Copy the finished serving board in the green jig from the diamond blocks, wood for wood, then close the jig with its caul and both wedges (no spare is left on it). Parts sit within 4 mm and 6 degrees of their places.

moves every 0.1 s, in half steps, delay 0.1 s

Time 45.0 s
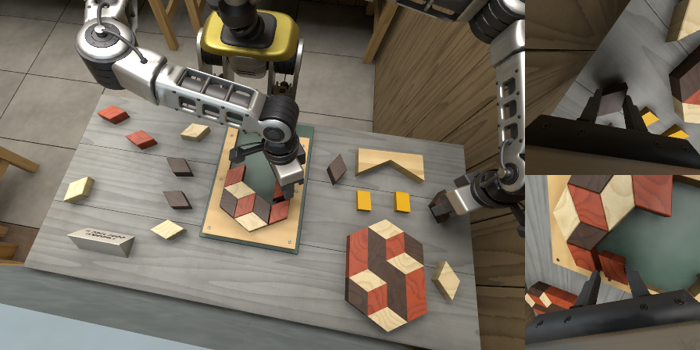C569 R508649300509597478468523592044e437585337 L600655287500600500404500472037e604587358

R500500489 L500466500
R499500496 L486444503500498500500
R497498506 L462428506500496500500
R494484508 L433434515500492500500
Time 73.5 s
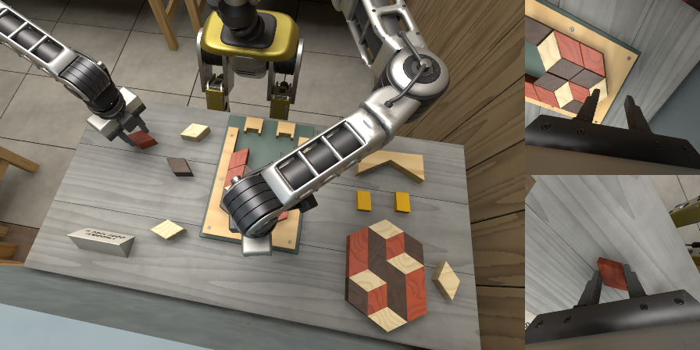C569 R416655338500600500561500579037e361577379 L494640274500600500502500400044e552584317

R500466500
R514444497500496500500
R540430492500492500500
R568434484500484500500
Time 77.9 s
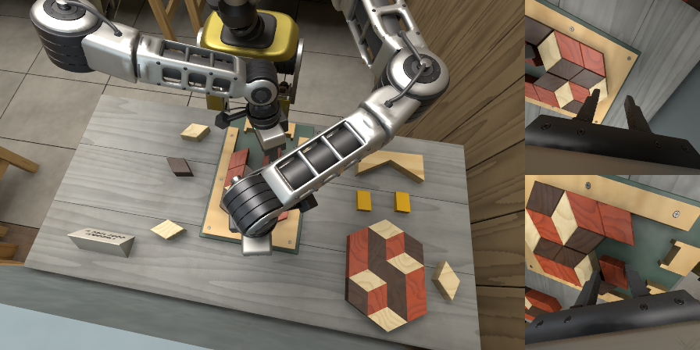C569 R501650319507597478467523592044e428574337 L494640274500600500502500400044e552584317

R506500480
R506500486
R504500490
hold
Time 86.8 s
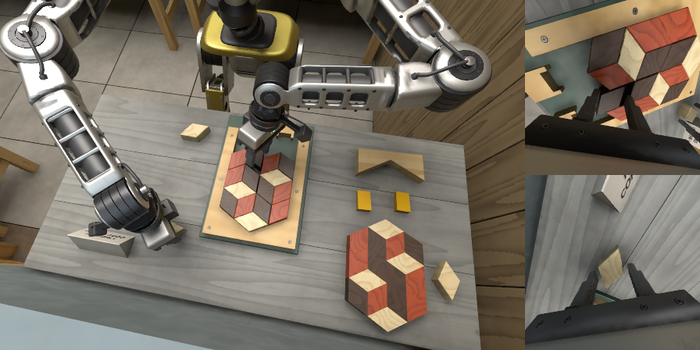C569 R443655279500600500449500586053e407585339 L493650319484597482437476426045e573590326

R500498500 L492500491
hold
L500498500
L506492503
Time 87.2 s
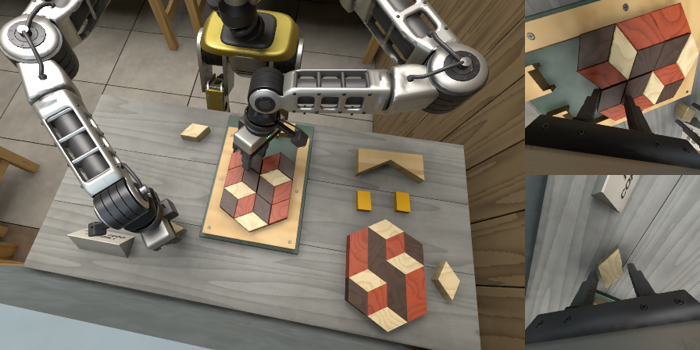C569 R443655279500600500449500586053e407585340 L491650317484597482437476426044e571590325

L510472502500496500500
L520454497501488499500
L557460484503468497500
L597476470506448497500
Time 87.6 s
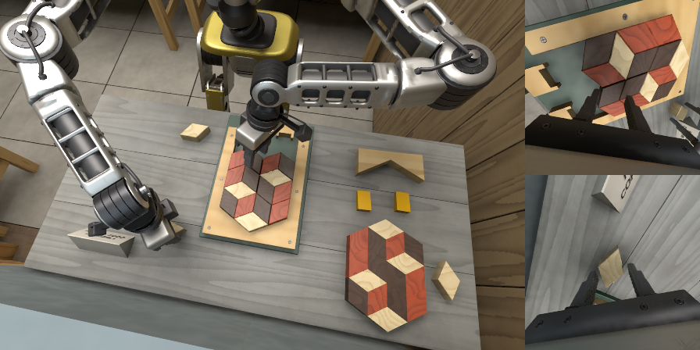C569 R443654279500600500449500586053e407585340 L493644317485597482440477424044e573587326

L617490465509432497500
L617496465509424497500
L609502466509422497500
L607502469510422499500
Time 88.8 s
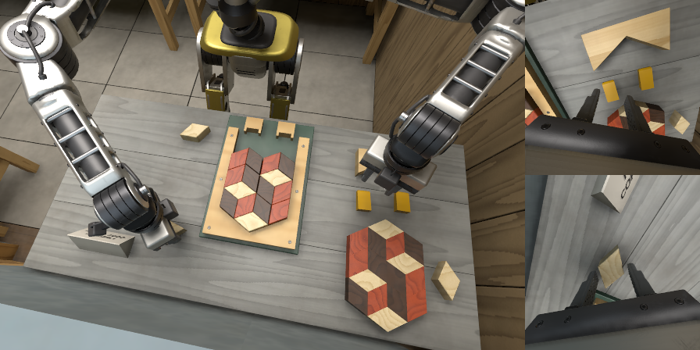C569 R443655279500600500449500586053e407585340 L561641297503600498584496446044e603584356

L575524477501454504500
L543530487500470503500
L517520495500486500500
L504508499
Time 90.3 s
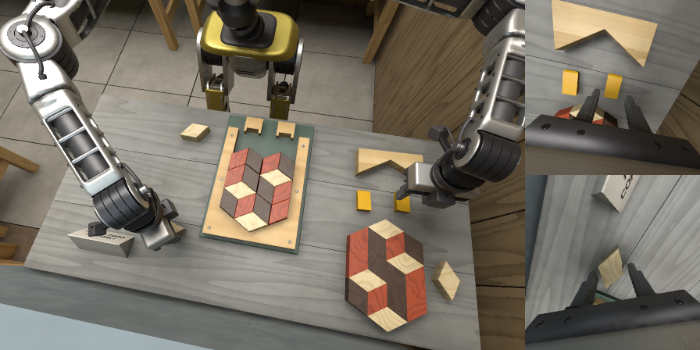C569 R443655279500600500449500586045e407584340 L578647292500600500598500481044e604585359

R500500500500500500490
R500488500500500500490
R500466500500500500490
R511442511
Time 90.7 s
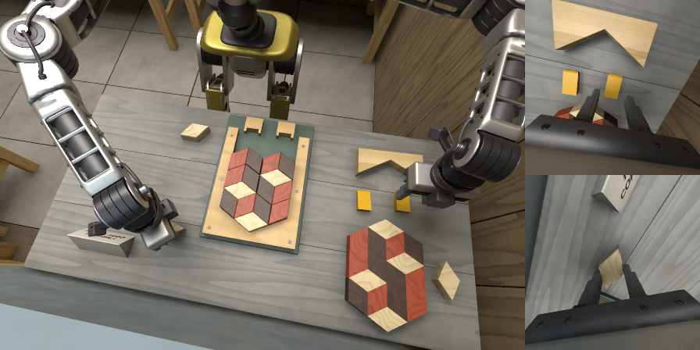C569 R443654279500600500449500586037e407584340 L578647292500600500598500481044e604585359

R531426529500502500500
R552432547500504500500
R570454566500506500500
R581478578501510499500e507468502
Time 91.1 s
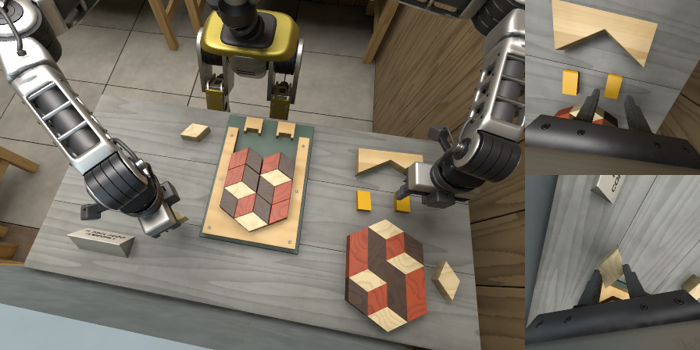C569 R450640285500600499451501587037e404576341 L578647292500600500598500481044e604585359

R585490582501510499500
R588496582501510501500
R588498582500510500500
R588500582501512499500
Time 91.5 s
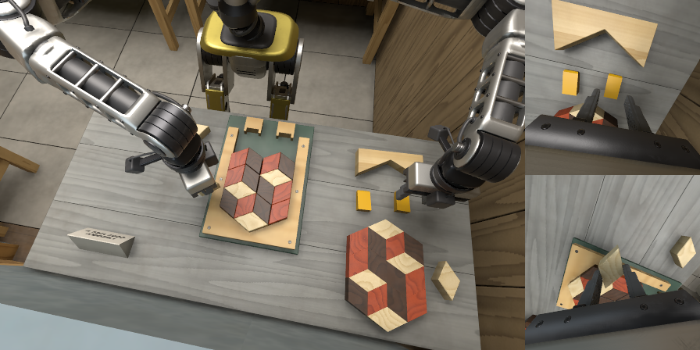C569 R468637302500600500457500590037e408570341 L578647292500600500598500481044e604585359

R586500581501512499500
R584504578500510500500
R578508575500508500500
R564514560500506500500
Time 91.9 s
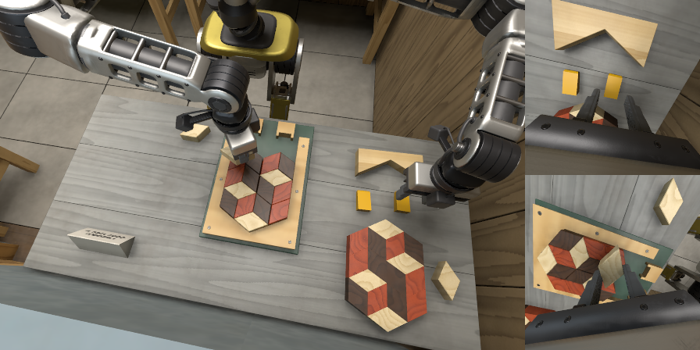C569 R486637320500600500464500593037e418568339 L578647292500600500598500481044e604585359

R542522540
R521524522501502499500
hold
hold
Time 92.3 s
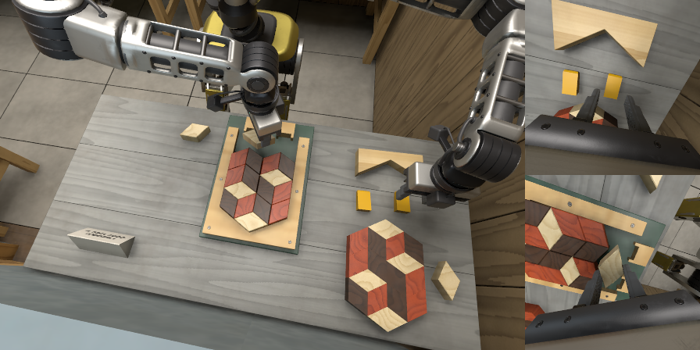C569 R496641330500600500467500594037e427569338 L578647292500600500598500481044e604585359

hold
hold
R501510499 L500524500
R501522499 L500548500
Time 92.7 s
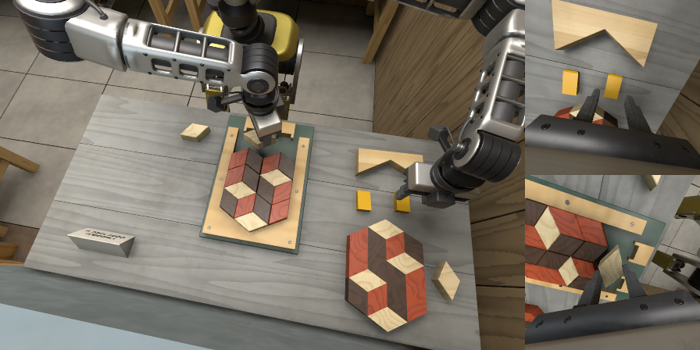C569 R497641329500600500467500595037e427570338 L578647292500600500598500481044e604585359

R500532500500500503500 L500556500
R499538499 L500548500
R497534497 L500532500
R496528496 L500516500
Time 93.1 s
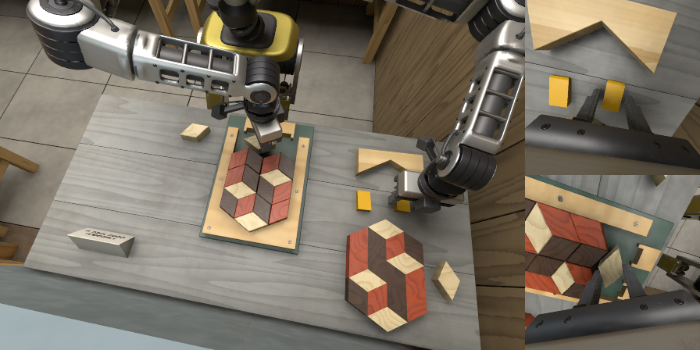C569 R496649329499600500468500595037e428573337 L578658292500600500598500481044e604587358

R496516496 L500506500
R497506497
R499502499
hold
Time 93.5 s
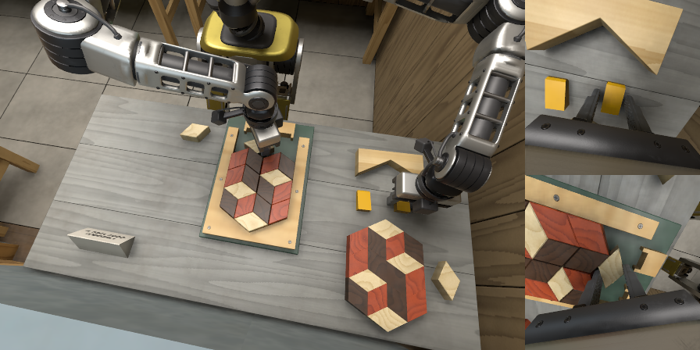C569 R496651329500600500467500595037e428575337 L578660292500600500598500481044e604588358

R500502500500500500500
hold
R500502500500500500510 L500500500501500499460
R500502500500500500507 L500500500501500499460
L499500499500500500471
hold
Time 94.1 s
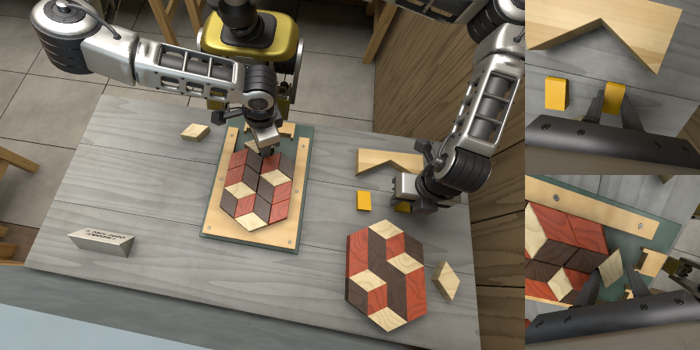C569 R496652329500600500467500595044e428575337 L578659292500600500598500481029e603588357

R500500500497500500500 L500496500
R500496500487500496500 L500476500
R500492500475500491500e490470504 L497452500500502500500
R499490501470500490500e489466505 L480428500500510500500
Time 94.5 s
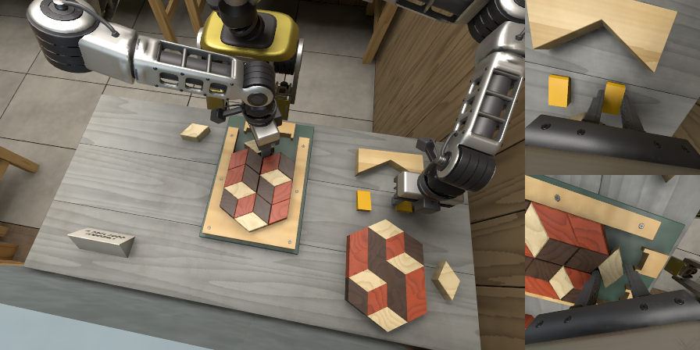C569 R496651328502600493467507594044e427574337 L578656292500600500598500481029e604588358

R500492500475500491500e494470506 L458414499500520500500
R503496492486500494500e500486503 L428424497500536500500e486482471
R506498483e503500500 L402442497501548501500
R506500480 L388462497503556500500
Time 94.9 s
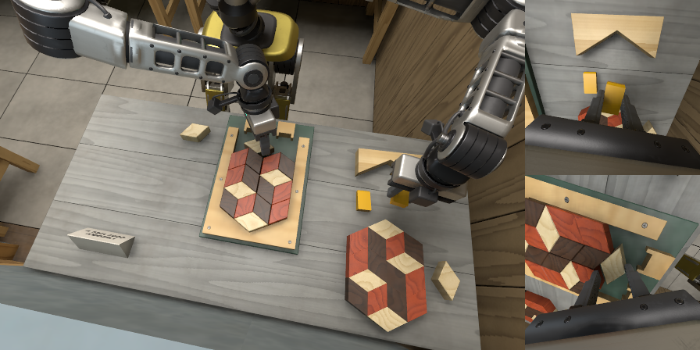C569 R496650327507597478468523592044e426568338 L566640291500600500592500461029e603584356

R507500482 L383478497500560500500
R504500487 L380488497500564500500
L380494497501568501500
R499498501 L380500497501570501500
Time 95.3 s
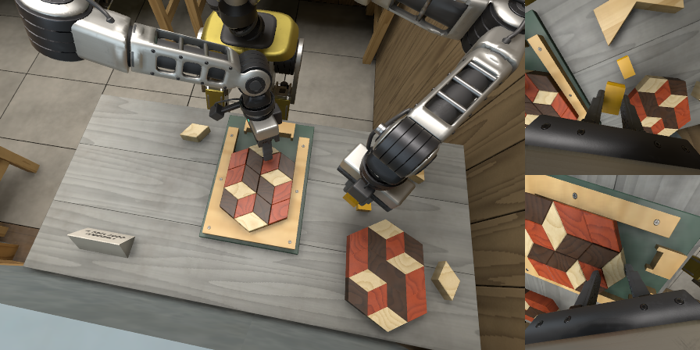C569 R497650324507597479468523592044e426569338 L541635291500600500565500424029e594583342

R497492506 L383502497499572501500e432496438
R496472507500496500500 L384500498499574501500e426494441
R486454508501486501500 L384498498500574503500e419498445
R452456519506464503500 L383500497501574501500e412500449
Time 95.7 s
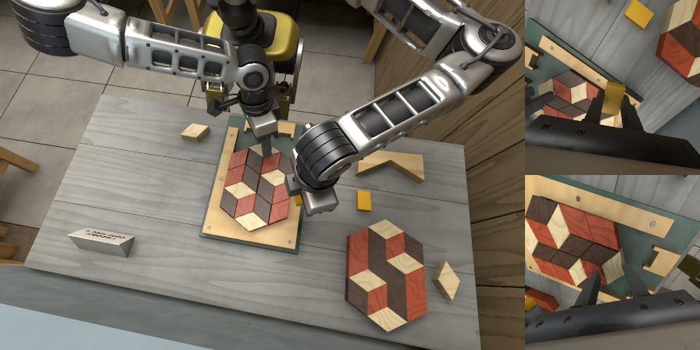C569 R497646325508597479466523591044e425567338 L515635290500600501515501401029e579583329

R416466531510444504500 L384500495499574501500
R400482538511432509500 L381500495499572501500
R399494539511426511500 L381502498500572500500
R399502539510424513500 L381504498500572500500
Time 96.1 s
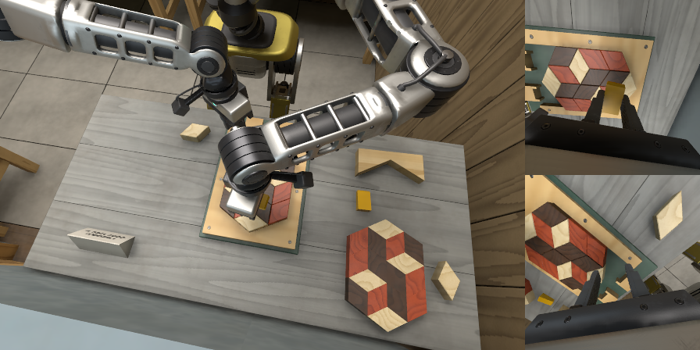C569 R479639332510599489430515570044e407563342 L489635289500600501461501408029e558583319

R396502539510424513500 L380508497499568501500
R396502539508428514500 L383514497500564503500
R399502537505434514500 L385524497499560501500
R417500530503452511500 L397540497499552501500
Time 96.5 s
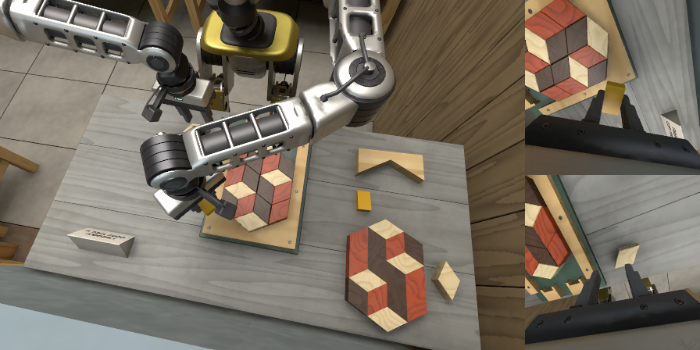C569 R457640340504600499403504523044e388564351 L463637289500600501421501439029e533584316

R442500520501470507500 L415552499499544501500
R472500508500486503500 L448552498499532501500
L477546497499522501500
R500500500501500501500 L494528497
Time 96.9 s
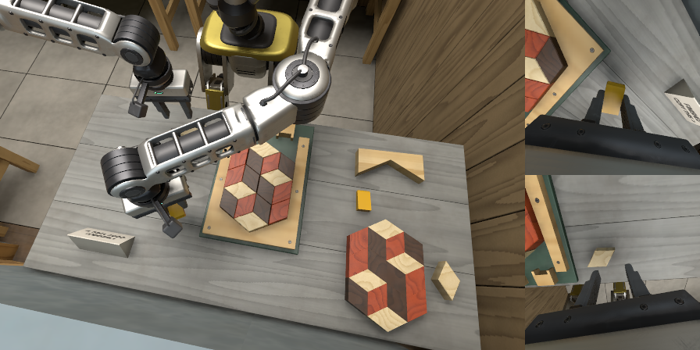C569 R446640344500600500400500503044e378565358 L447648289500600501406501465029e512588320

hold
R500500500500500500500 L500500500500500500500
hold
L503502500
L503514500
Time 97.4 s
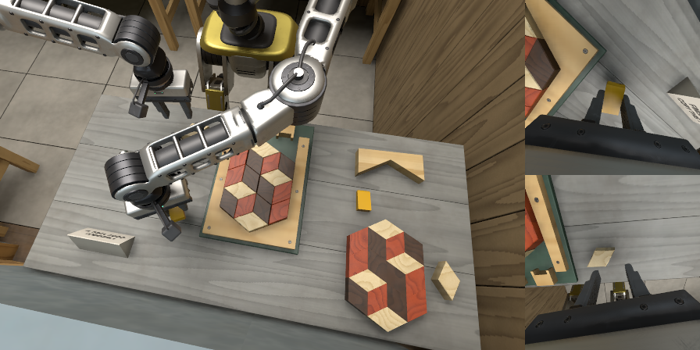C569 R446640344500600500400500503044e378565358 L447650288500600500405500468029e511590321

L501530499
L500538500
L500536500
L501528499
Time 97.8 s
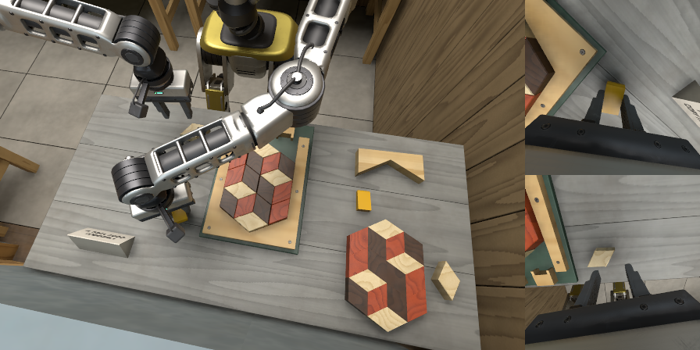C569 R446640344500600500400500503044e378565358 L447655288500600501405500467029e511593321

L500518500
L500510500
hold
L500502500500500500500
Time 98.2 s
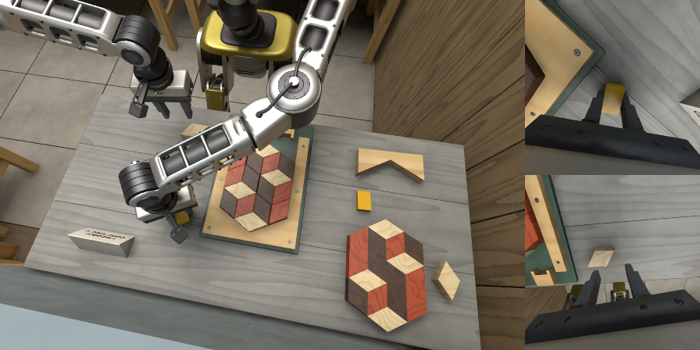C569 R446640344500600500400500503044e378565358 L447660288500600500405500467029e510595322

hold
L500502500500500500511
hold
hold
hold
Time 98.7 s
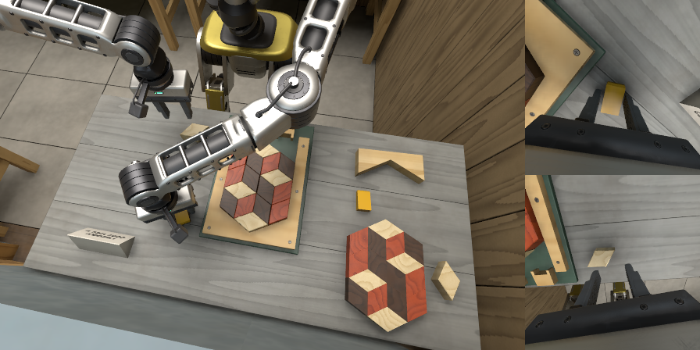C569 R446640344500600500400500503044e378565358 L447660288500600500405500467040e510595322

L500496500
L500476500
R500500497 L506450500
R499500479494496500500 L528430506500498500500
R498500458487494501500e504494499 L558424514500496500500
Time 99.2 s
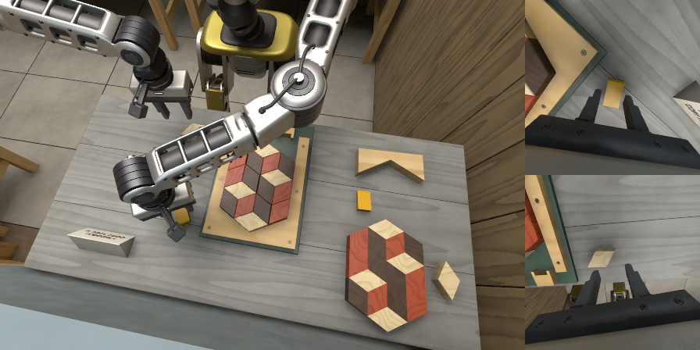C569 R446640343500600500400500503044e378565358 L448652289500600500406500467040e512592321

R497500431477490500500e506494500 L587442521500488500500
R497498411466484499500 L609464526501480499500
R497498394458478497500 L620482529501474499500
R499498387453476495500 L621492530501472499500
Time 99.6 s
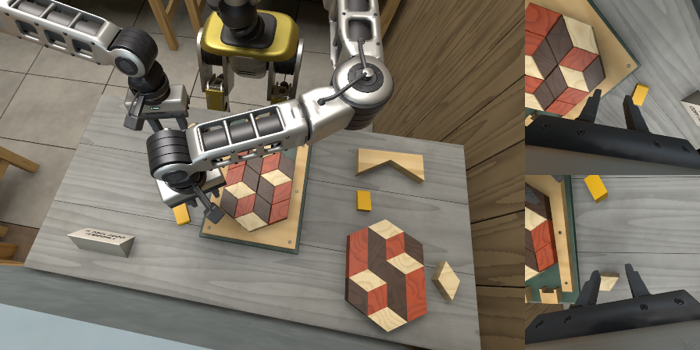C569 R445639327501598480400500493044e379565358 L468641293500600499410500457040e533586316

R498500385451476492500 L621498530501470499500
R499502387449476491500e484528507 L621500530503468500500
R500514400458478491500 L623502532503466500500
R501524418466482491500 L623502532501464499500
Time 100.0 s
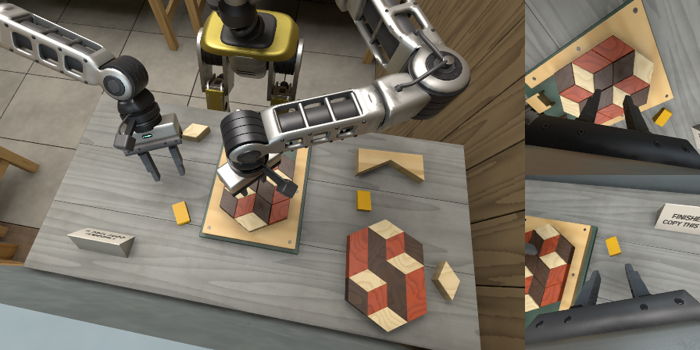C569 R445640302513584448403500475044e376569359 L494641300500600500422500438040e560586320

R499530448476488493500 L621502530501462499500
R500530475485492496500 L621502530501462499500
R502518490 L624502530501464499500
R501506499 L623502532501464499500
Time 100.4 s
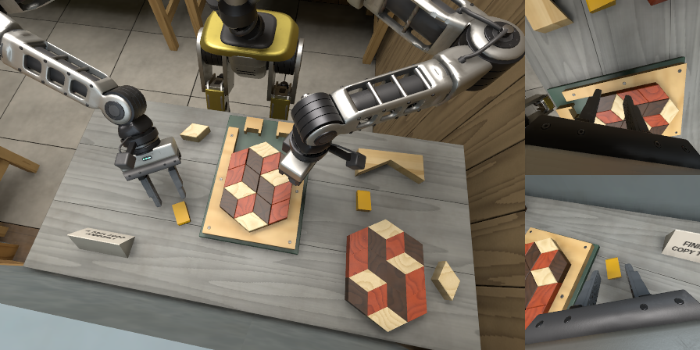C569 R445646292522575437406499467044e375578359 L520641306500600500442500419040e584586333

R501500501499500499500 L621500530500466500500
L620500529500468500500
L620500529501468499500
L618502530501470499500
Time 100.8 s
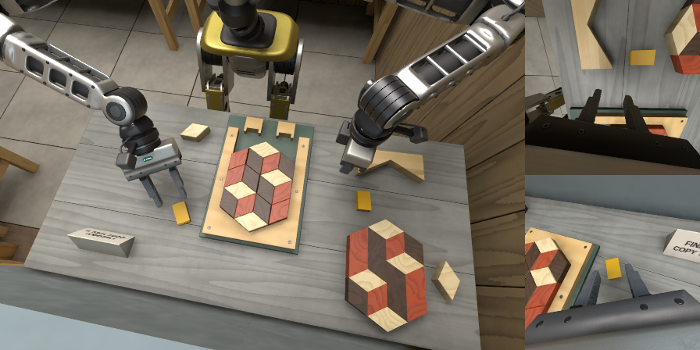C569 R445646292522574437406500467044e374579359 L547641313500600500464500407040e602585355

L614502529501474499500
L603506526500478500500
L576516518500484500500
L547524511500490497500e507502533
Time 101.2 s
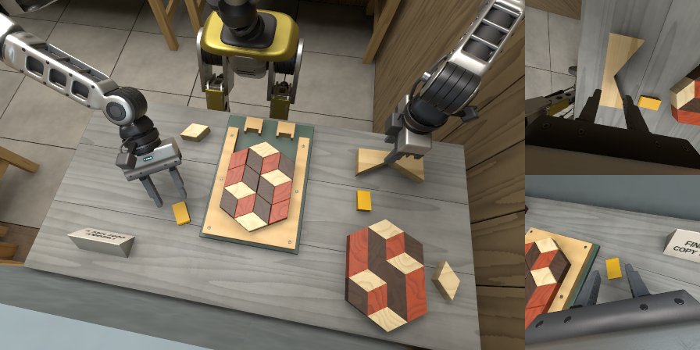C569 R446646292522574437406500467044e374579359 L570642319499600500482500402040e610583377

L521516505e503504511
Le503502503
L500500500500500500500
hold
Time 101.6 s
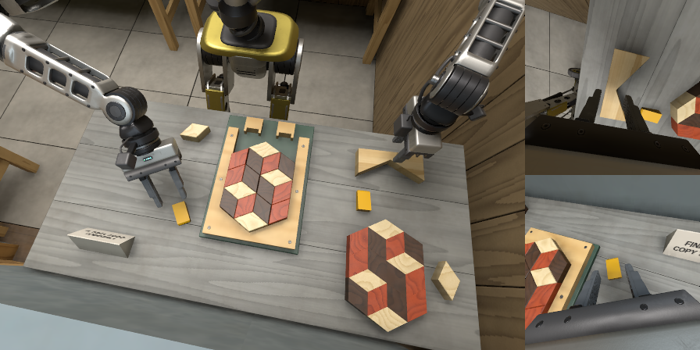C569 R445646292522574437406500467044e374579359 L575644320501600500485500401040e611583382

L500504500500500500503
L500516500
L499532501
L497538500500500503500
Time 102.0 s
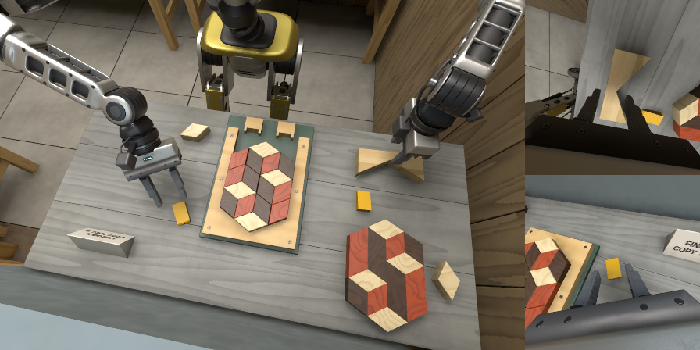C569 R445646292522574437406500467044e374579359 L575647320500600500485500401043e611583382

L500536500
L500526500
L500516500
hold
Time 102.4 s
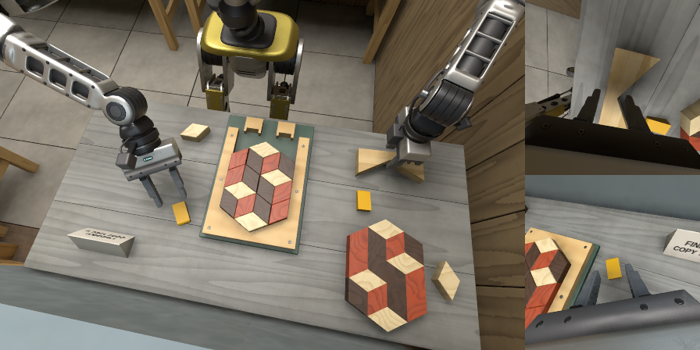C569 R446646292522574437406500467044e374579359 L574654320499600500485500401043e611583380

hold
L500500500
hold
L500500500500500500460
L500500500500500500460
L500500500500500500472
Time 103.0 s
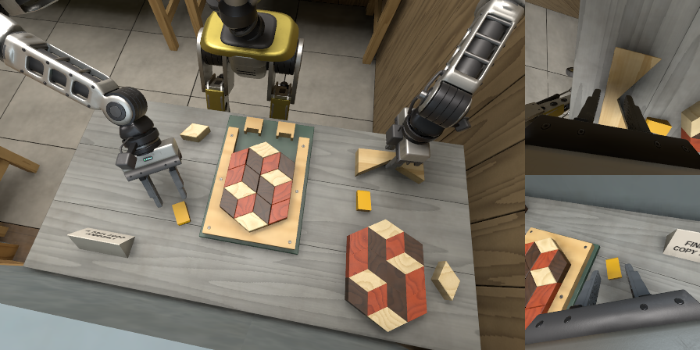C569 R446646292522574437406500467044e374579359 L574654320499600500485500401028e611583380

hold
L500496500
L500476500
L494450500
L470432507499502499500
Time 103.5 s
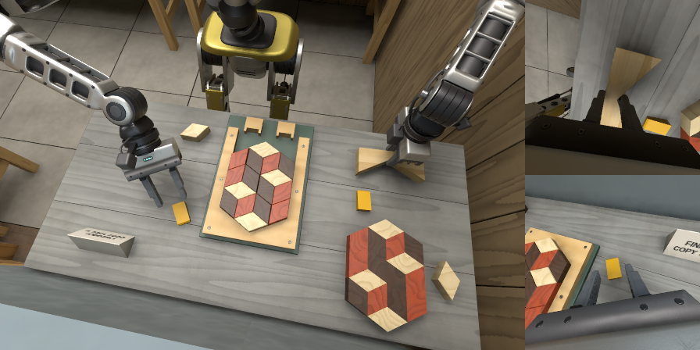C569 R446646292522574437406500467044e374579359 L574652320499600500485500401027e611583381

L440428513
L411446517500502497500
L391470519
L382486522500502497500
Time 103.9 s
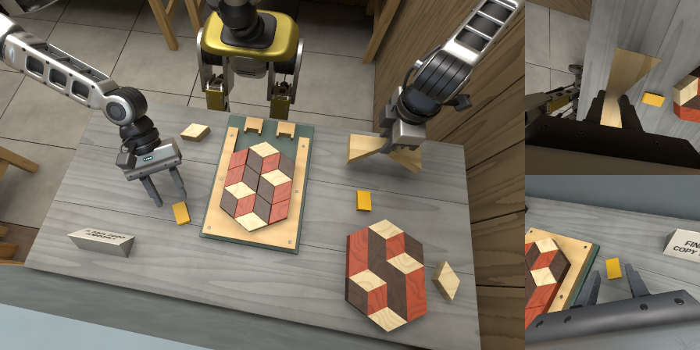C569 R446646292522574437406500467044e374579359 L562639322501600499484500401027e610583376

Re501500501 L381496524e463500396
L381500524500502497500e451494386
L381500524
L381502524501502499500
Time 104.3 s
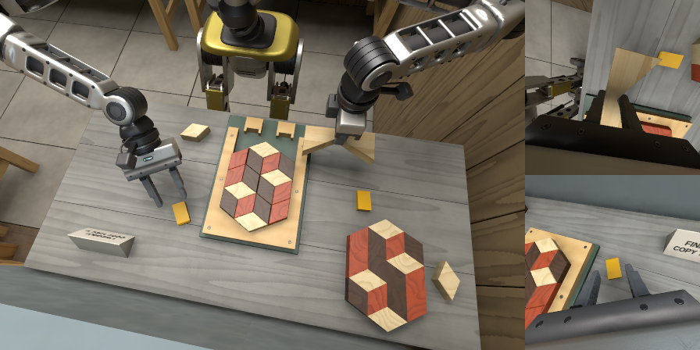C569 R446646292522574437406500467044e374579359 L537637327503600499483500402027e602583354

L382502522
L388504522499500499500
L398510521499500499500e391500422
L426520516
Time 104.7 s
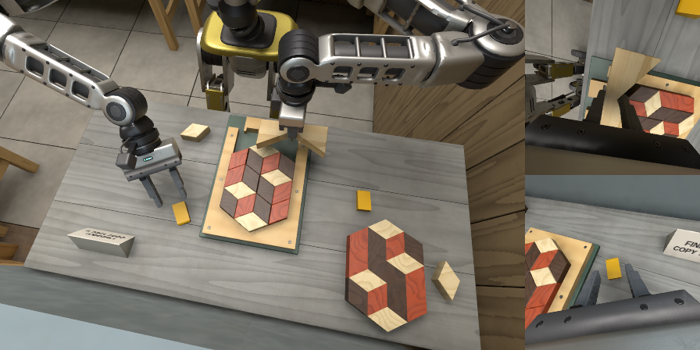C569 R446646292522574437406500467044e374579359 L511638332505600499482500402027e581584330

L456524509
L482518504
L494506500
hold
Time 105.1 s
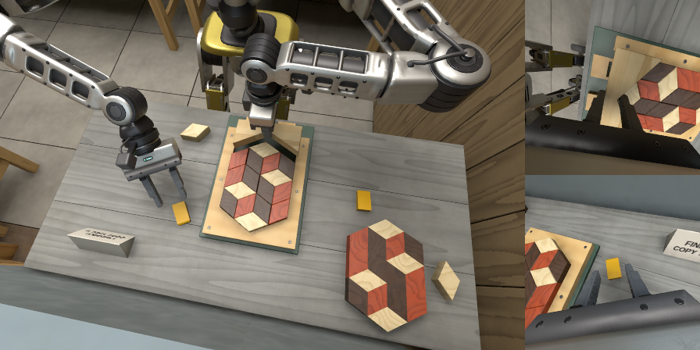C569 R446646292522574437406500467044e374579359 L500642335506600499482500402027e568586323

hold
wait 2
R504518487 L500508497
R509536478500502500500 L501516496499500499500
R507550482 L501516496
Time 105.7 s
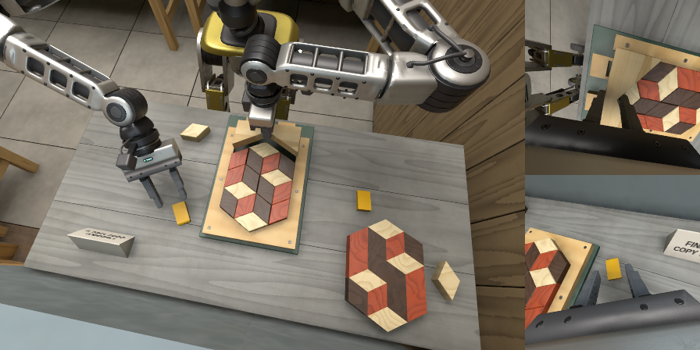C569 R446647291522574437406500467044e375580358 L500643334505600499482500402027e568586323

R504550493 L500512497
R500534500 L497508497
R500516500 L499506496
L500508497
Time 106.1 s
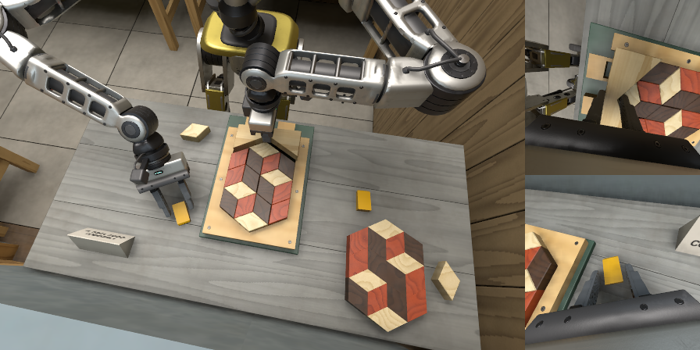C569 R447657289522574437405500468044e378586356 L500646333506600499482500402027e568588323

R500502500 L500510497
L496508499
L493504501
L493502501500500503500
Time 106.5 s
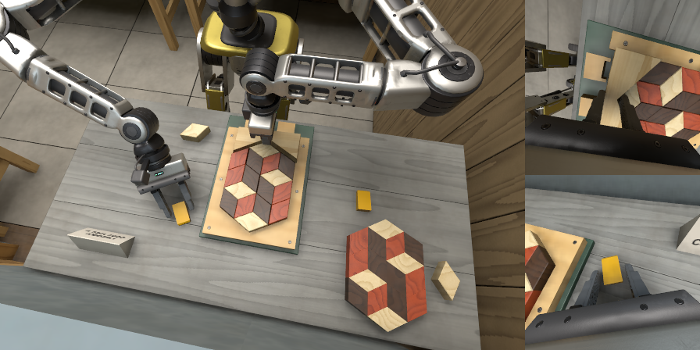C569 R447658289521574437405500468044e378587356 L500648333506600499482500402027e568589323

L497502500501500507500
L500504500501500507500
L503506500501500507500
hold
